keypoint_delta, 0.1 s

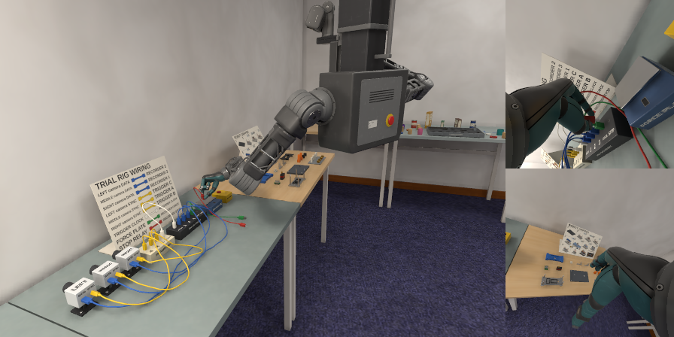R 432 129 1688, 0 100 0, -60 0 80, 96, tips 15 -12 123, 21 106 124, 4 106 125, -13 107 122. L -255 570 1371, -39 78 -48, 91 27 -31, 0, tips 5 -36 123, 17 -56 126, 6 -45 62, -10 -43 56. Base. Camera 681, -1 30 95, 100 4 0

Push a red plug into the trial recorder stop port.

R500500500 L505480491518523531517524528t508489498i501509497m500500501r500501501 B500500500
